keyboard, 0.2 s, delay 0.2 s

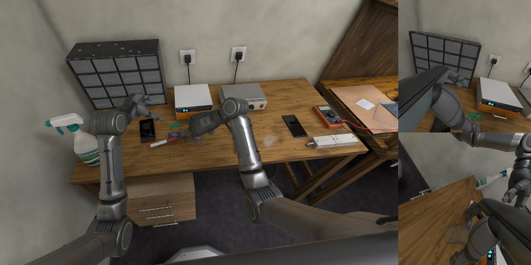R -3 632 506, -12 91 40, -96 0 -29, 102, tips 18 -5 148, 28 116 149, 8 116 149, -12 48 79, -25 47 70. L -188 509 548, 56 70 44, 54 10 -84, 102, tips 18 4 148, 29 -116 150, 8 -116 149, -12 -48 79, -25 -46 71. Camera 690, 0 77 64, 100 0 0

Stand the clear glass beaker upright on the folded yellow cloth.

R> x1
